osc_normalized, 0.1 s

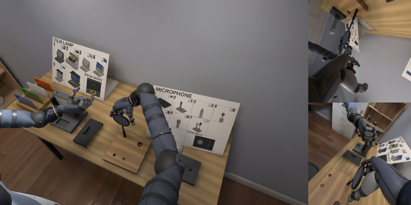R 542 101 1003, -19 -1 -98, -2 100 0, 72, tips 15 -12 123, 15 106 124, 6 44 74, -10 41 66, -22 39 59. L 557 299 1082, 95 0 31, -12 92 36, 39, tips 16 -10 124, 15 -84 125, 6 -43 74, -10 -40 66, -22 -40 59. Camera 136 -241 1776, 57 25 -78, 41 -91 1

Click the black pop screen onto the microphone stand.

[0.001, 0.001, -0.006, 0.000, 0.000, 0.000, -0.49, 0.000, 0.000, 0.000, 0.000, 0.000, 0.000, 0.000, 0.000, 0.000, 0.000, 0.000, 0.000, 0.000, 0.000, 0.000, 0.000, 0.000, 0.000, 0.000, 0.000, 0.000, 0.19, 0.000, 0.000, 0.000, 0.000, 0.000, 0.000, 0.000, 0.000, 0.000, 0.000, 0.000, 0.000, 0.000, 0.000, 0.000]
